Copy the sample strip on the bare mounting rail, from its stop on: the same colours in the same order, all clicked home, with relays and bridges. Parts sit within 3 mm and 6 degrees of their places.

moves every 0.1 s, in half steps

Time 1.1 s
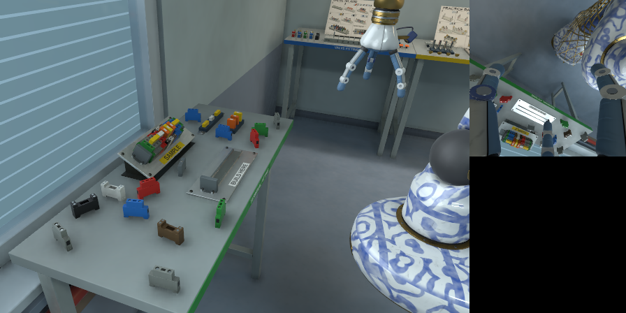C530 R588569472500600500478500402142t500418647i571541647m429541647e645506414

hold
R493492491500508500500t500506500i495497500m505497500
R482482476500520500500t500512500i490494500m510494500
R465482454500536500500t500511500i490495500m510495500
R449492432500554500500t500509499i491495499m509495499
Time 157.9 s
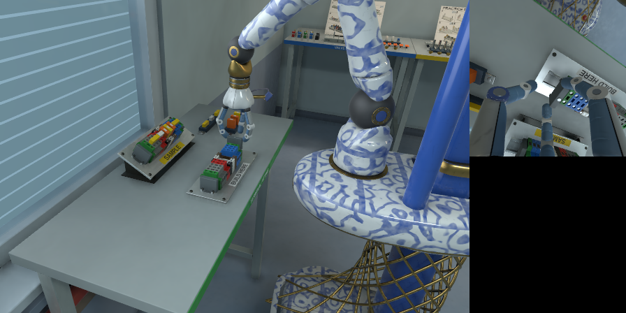C530 R504621494500600499468499405048t500472647i530516648m470515648e558505466

R500510500
hold
hold
R498502496498498502500
R499506492494498501500
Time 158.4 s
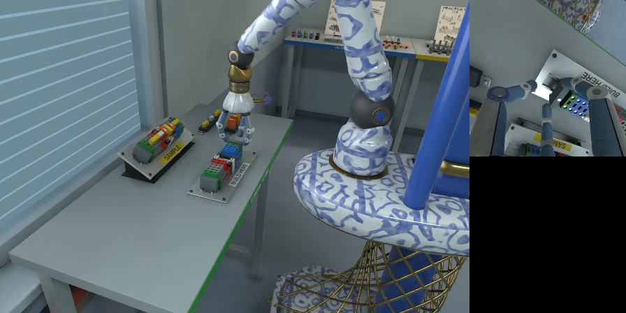C530 R504622494500600498468498405048t500472647i530516648m470515648e557506466

R499508492
R498508496
R498510496
R500510498
R500510500
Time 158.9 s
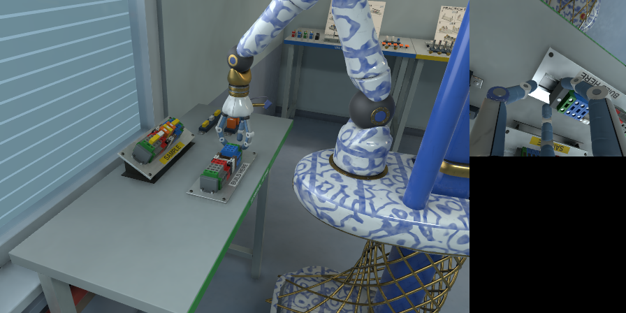C530 R504625492500600496469497405048t500472647i530516648m470515648e555507466

R500510500
hold
hold
R500498500
R500492500
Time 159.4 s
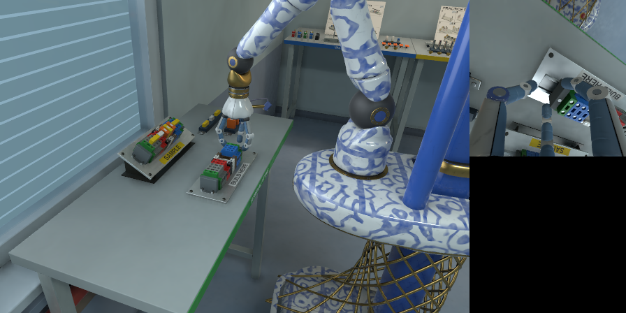C530 R504626492500600496469496405048t500472647i530516648m470515648e555507466

R500492500
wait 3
R500498500i497499500m503500500
R500500500i499500500m499500500
Rt500499500i501501500m499501500
R500496502t500498500i501501500m499501500
R499476506t500497500i502502500m498502500
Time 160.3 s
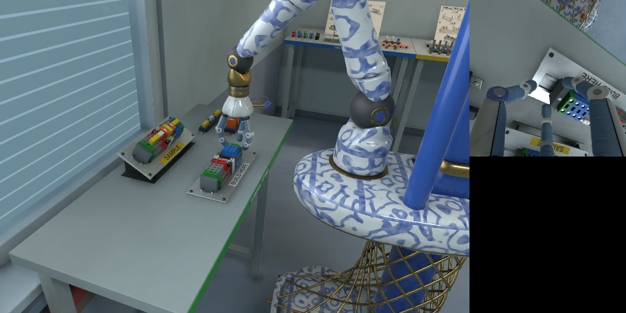C530 R504625493500600496469497405050t500471647i532517649m469515648e555507466

R500458518t500496500i502502500m497502500
R500460552t500491500i505504499m495504499
R501470587502500500500t500489500i506504499m494505499
R501482603i503502499m496504499
R501492607504500500500i501501499m499502499
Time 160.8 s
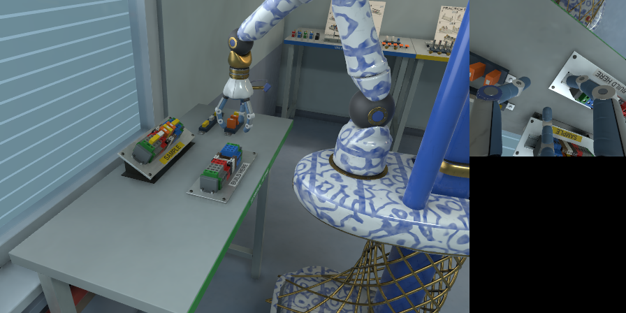C530 R504616509500600497469497405068t500459647i537521648m463520648e556506471

R501498607i499500499e460522532
R501500607504502500500
R501502605
R503506603504500498500
R501512585
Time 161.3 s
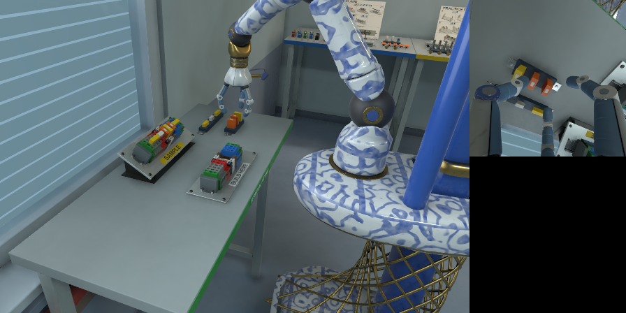C530 R503616539500600499468499405068t500458647i536521647m464521647e546514483

R499514560
R501508532
hold
R500500500502502502500
hold
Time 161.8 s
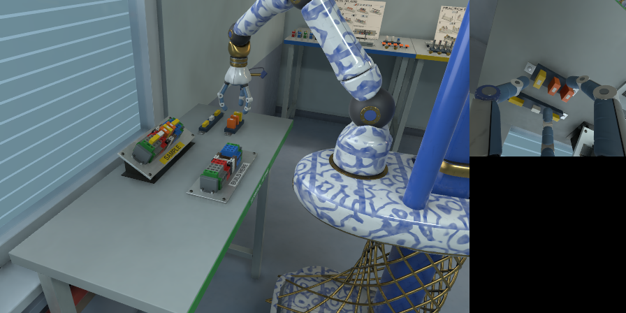C530 R503618547500600500468500405068t500458647i536521647m464521647e543517488

hold
Rt500490500i491495500m508495500
Rt500480500
Rt500480500i493496500m507496500
Rt500475496
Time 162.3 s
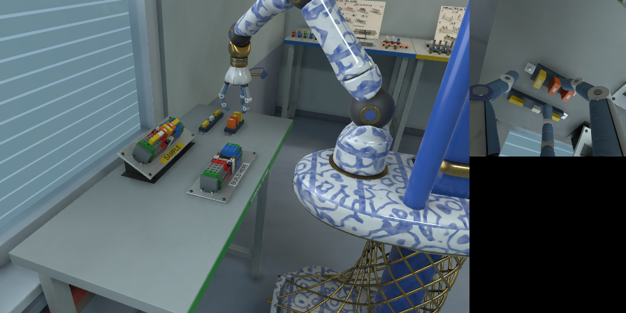C530 R503618547499600500467500405069t500438647i528516647m471516647e543517488

Rt500473492
Rt500476492
Rt500484494
Rt500490496
Rt500492497
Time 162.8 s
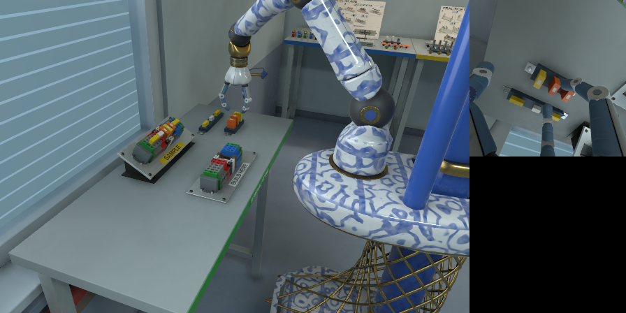C530 R503618547499600500467500405089t500407637i528516647m472516647e543517488

Rt500493498
Rt500493498
Rt500493497
R500502500t500492495
R500508500t500491494
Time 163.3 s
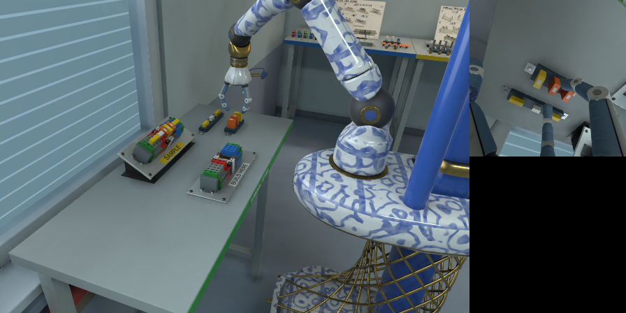C530 R503619547499600500467500405097t500395632i528516647m472516647e543517488

R498514498500498498500t500492495
R500520498t500493495
R500524500500500500500t500493493
R500522500t500496496
R500518500
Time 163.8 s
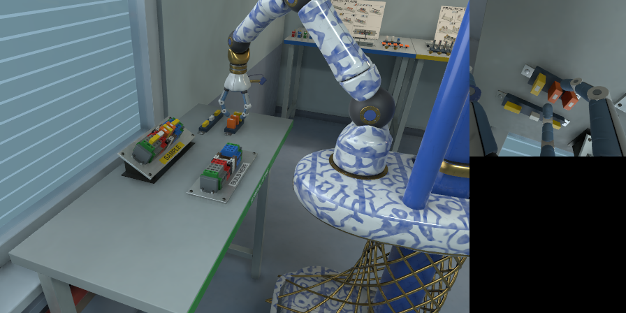C530 R503624547500600500468500405104t500384624i528516647m472516647e541519490

Rt500499499
R500502500t500500499
Rt500501500
Rt500500499
Rt500496496i492495500m508496500
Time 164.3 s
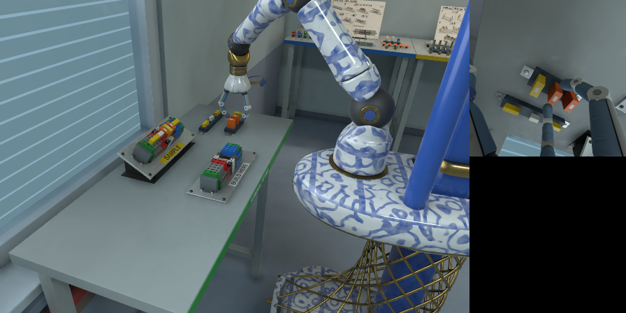C530 R503625547500600500468500405101t500388627i528516647m472516647e541520490

Rt500495495i491495501m509495501
Rt500495496i491494501m510495501
Rt500497497i491495499m509495499
Rt500498498i488493498m512493498
Rt500501500i487494497m514494497
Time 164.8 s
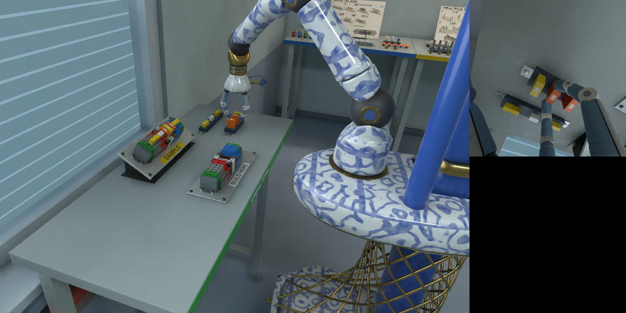C530 R503625547500600500468500405091t500383622i520508649m479509649e541520490

Rt500501501i487496497
Rt500499498i487498496m513498496
Rt500496496i487499496
hold
hold
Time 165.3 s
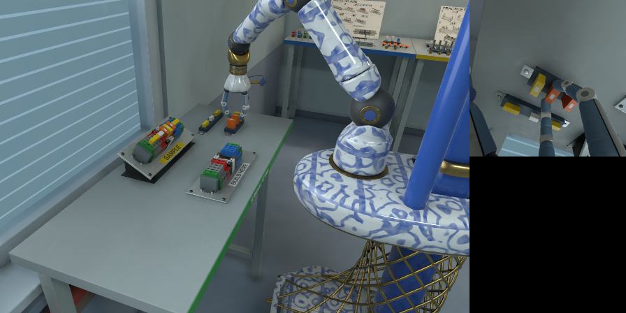C530 R503625547500600500468500405091t500383622i520508649m480508650e541519490

R500478498
R499450494e515482477
R497430474
R493428453
R490450424
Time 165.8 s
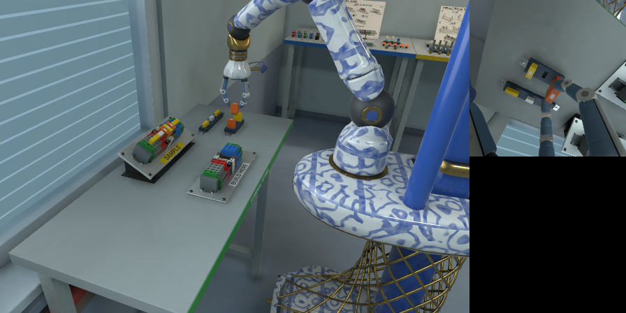C530 R502610540500600501468501405091t500382621i520508649m480508650e546514483

R488478402
R486494392498500500500
R488498392
R488500390
R488500390
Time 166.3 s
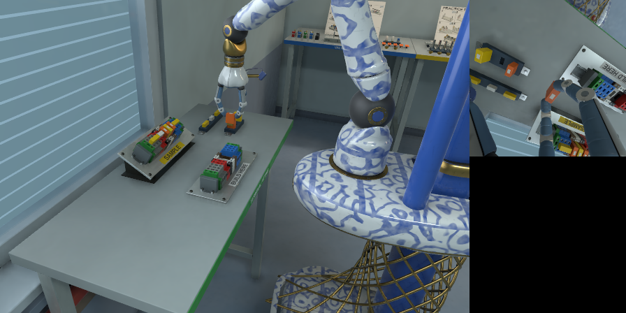C530 R499609509500600501468501405091t500382621i520508649m480508650e557506471

R486500392
R488500392496500500500
R488500392
R488500392e511496469
R486504392
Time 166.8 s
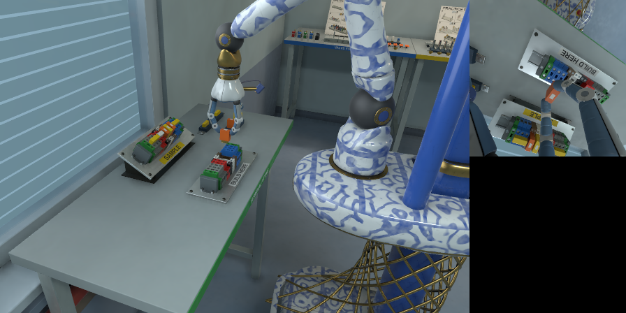C530 R496609479500600500468500405091t500382621i520508649m480508650e563504462

R487510396
R492524429
R496536461
R500524486
R500506498
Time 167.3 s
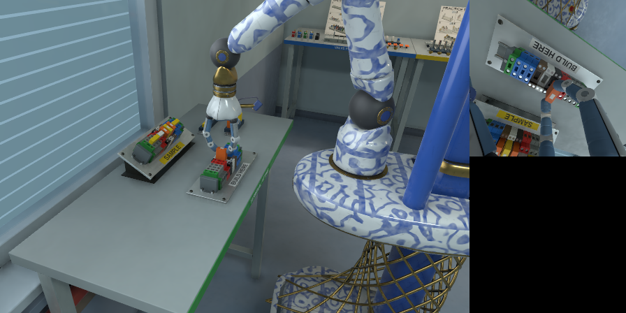C530 R495615465500600499468500405091t500382621i520508649m480508650e560505457

hold
R500500500
hold
R500502498510498497500
R498504496521496494500
R496506496515496496500
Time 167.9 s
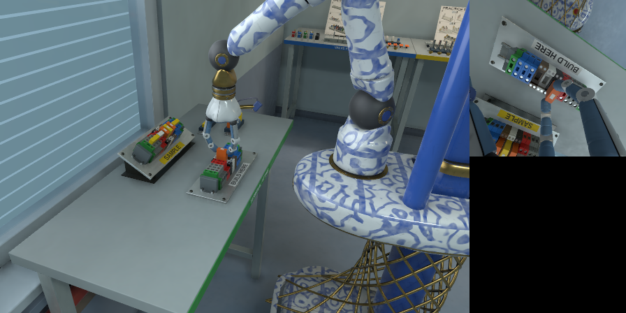C530 R495615465502600507469507405091t500382621i520508649m480508650e559506455

R500506498
R502506500
R500504500
R500504500
R500506500
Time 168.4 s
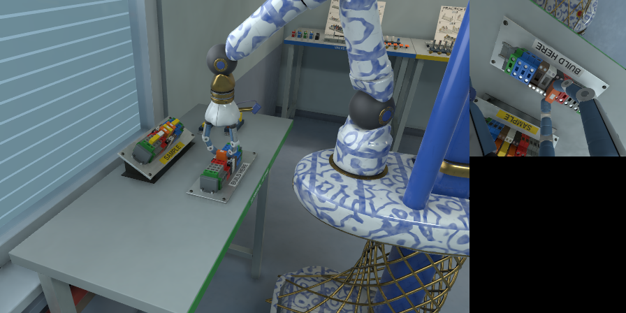C530 R495617465503600509470509405091t500382621i520508649m480508650e558506454

hold
R500502500502500500500
hold
hold
R498506500
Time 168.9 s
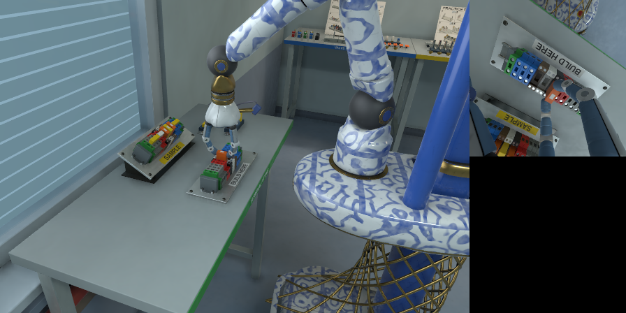C530 R495617465503600509470510405091t500382621i520508649m480507649e558506454

R498512500
R500514500
R500514500
R500512500
hold
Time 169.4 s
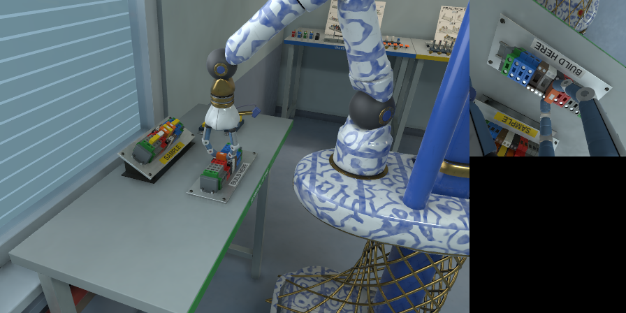C530 R495619465503600509470510405090t500382621i519506649m480506649e556507454

R500502502
R500498502
R500498502
hold
hold
Ri510506500m489506500
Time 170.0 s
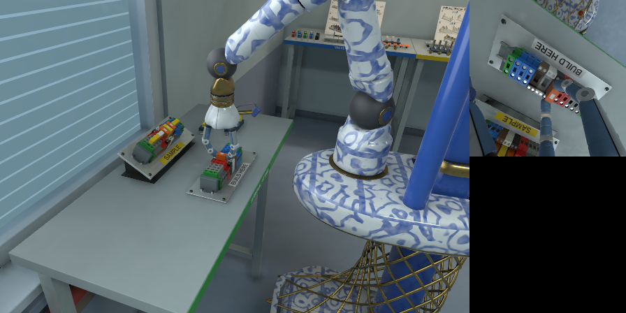C530 R495619465503600509470510405091t500382621i520507649m480507649e557507454

Ri509505499m490505500
Ri508504498m490505499
Ri508506499m494505499
Ri504505499m498504498
Ri501504500m501503499
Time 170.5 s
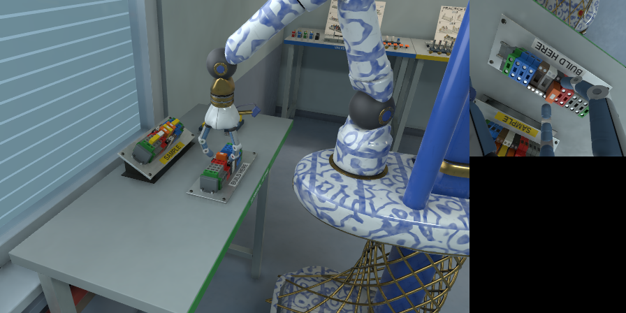C530 R495619465503600510470510405108t500382621i531516648m469515648e556507454

Ri499502499m501502499
hold
hold
R503478508
R504458523498500500500
R508462557
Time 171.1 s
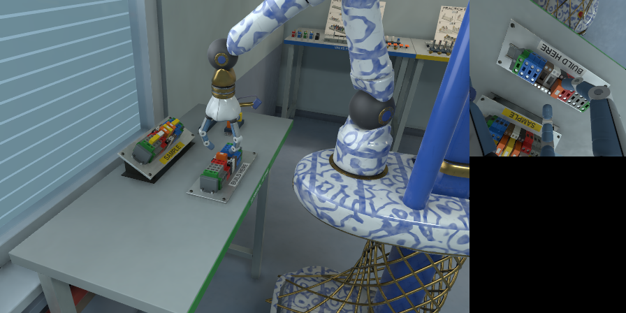C530 R495613469503600509470509405108t500382621i530517647m470516647e559505456

R512478592498502500500
R515488606496502502500
R516494608
R517498606498500500500
R516498608e481508524
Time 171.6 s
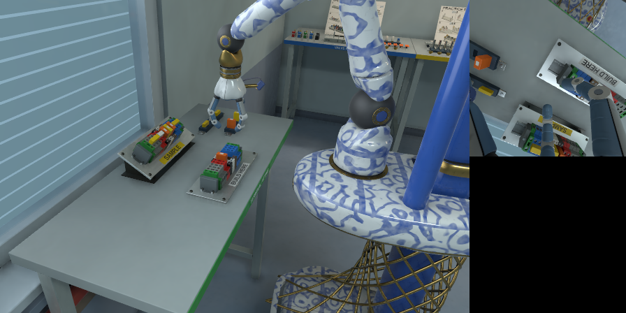C530 R499611498502600505469506405108t500382621i530517647m470516647e560505465

R516500610498502502500e477510526
R514500608
R514500608
R516500608500500500500
R516500608498500502500
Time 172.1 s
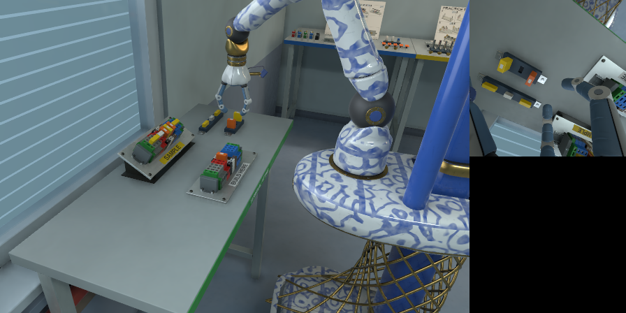C530 R502611528501600502469503405108t500382621i530517647m470516647e552509475

R514504608498502502500
R515512606498502502500e466534555
R515520600
R512532576
R507536549500500502500
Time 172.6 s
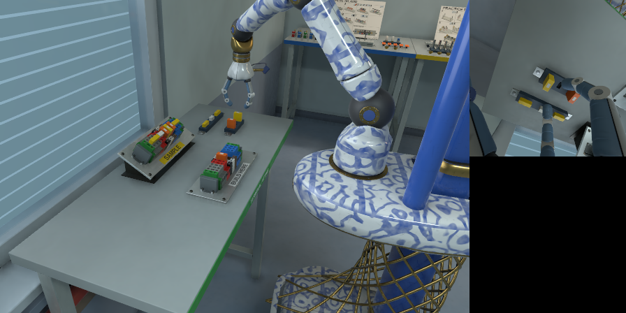C530 R506617554500600500468500405108t500382621i530517647m470516647e544518490

R502524522
hold
R500500498
hold
hold
R500506498
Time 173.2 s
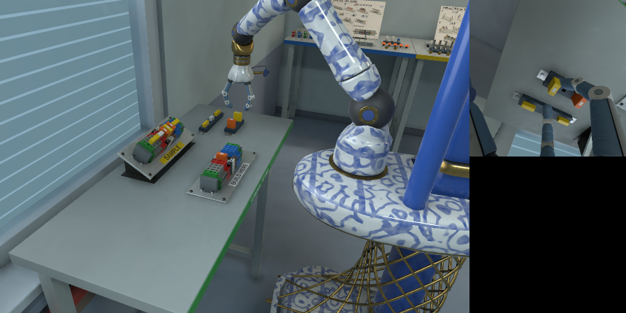C530 R506619555500600500468500405108t500382621i530517647m470516647e542520493

R500514498
R500522500
R500522500502500498500
R500520500
R500518498
